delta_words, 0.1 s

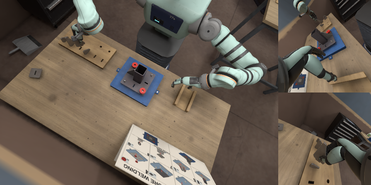R -236 561 439, -16 98 -14, -65 0 76, 0, tips 13 33 104, 17 46 106, 3 45 105. L 287 572 224, 0 100 0, 99 0 -16, 70, tips 13 2 105, 18 -81 106, 3 -81 105. Base. Camera 690, 11 95 30, 99 -12 0

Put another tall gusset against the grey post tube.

R right 4 up 3 near 4 cw 2 close 1t502522490i500482492m501492496 L right 0 open 1i500500500m500500500 B500500500
